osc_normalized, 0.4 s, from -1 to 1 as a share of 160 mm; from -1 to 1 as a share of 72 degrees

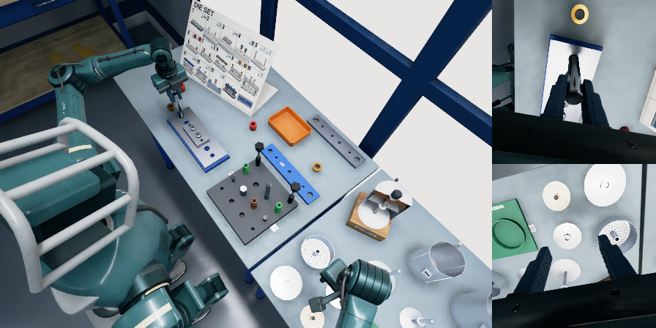R 401 -398 1056, 0 0 -100, 0 100 0, 62. L 416 410 993, 0 0 -100, 100 -1 0, 19. Base. Camera 191 -316 1808, 29 38 -88, 80 -60 1

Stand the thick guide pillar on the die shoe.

[0.000, 0.000, 0.000, 0.000, 0.000, 0.000, -0.12, 0.002, 0.001, -0.041, 0.000, 0.000, 0.000, 1.00, 0.000, 0.000, 0.000]
